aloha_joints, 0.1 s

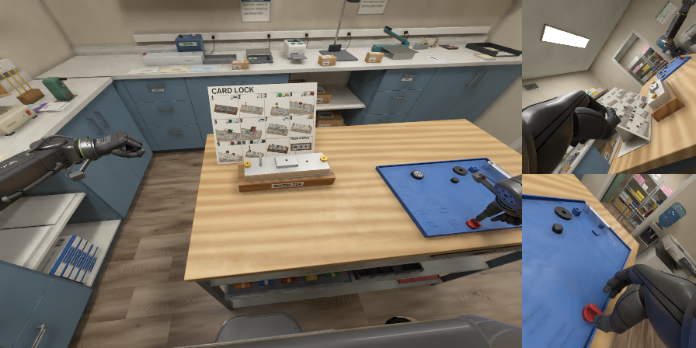R joints 109 98 -127 83 51 -65 87, 341 -709 55, 0 0 -100, 7 -100 0, 35, tips 12 16 105, 20 63 105, 5 63 105, -8 34 55, -18 33 50. L joints 78 58 -93 56 -3 69 75, 597 319 171, 29 -62 -73, -24 69 -68, 0, tips 29 -54 85, 17 -35 54, 4 -34 54, -8 -32 49, -19 -32 46. Torso joints 785. Base. Head -5 48. Camera 132 -8 553, 67 -6 -74, -9 -100 0
[1.368, 1.021, -1.625, 0.973, -0.052, 1.197, 1.317, 0.00, 0.029, -0.054, 0.085, 0.017, -0.035, 0.054, 0.004, -0.034, 0.054, -0.008, -0.032, 0.049, -0.019, -0.032, 0.046, 1.900, 1.703, -2.209, 1.443, 0.885, -1.136, 1.516, 0.43, 0.012, 0.016, 0.105, 0.020, 0.063, 0.105, 0.005, 0.063, 0.105, -0.008, 0.034, 0.055, -0.018, 0.033, 0.050, 0.785, 0.000, 0.000, 0.000, -0.086, 0.838]

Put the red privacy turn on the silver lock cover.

[1.368, 1.021, -1.625, 0.973, -0.052, 1.197, 1.317, 0.00, 0.029, -0.055, 0.085, 0.017, -0.035, 0.053, 0.004, -0.034, 0.054, -0.008, -0.032, 0.050, -0.018, -0.031, 0.046, 1.895, 1.701, -2.217, 1.446, 0.884, -1.129, 1.529, 0.42, 0.012, 0.017, 0.105, 0.021, 0.063, 0.105, 0.005, 0.063, 0.105, -0.008, 0.034, 0.055, -0.018, 0.033, 0.050, 0.785, 0.000, 0.000, 0.000, -0.086, 0.838]
